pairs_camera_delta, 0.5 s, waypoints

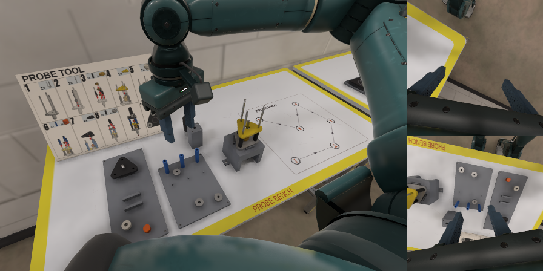R -51 -14 402, 1 70 72, -66 54 -52, 49. L -433 279 266, 0 70 72, -74 49 -47, 110. Base. Head -26 46. Camera 1353, 0 -70 -72

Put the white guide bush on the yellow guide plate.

R: position x=-129 y=+71 z=-59 rotation rx=+0.0 ry=+8.6 rz=+8.9 grip=-5 | L: position x=+0 y=+0 z=+0 | base forward=+0 left=+0 turn_left=+0.0
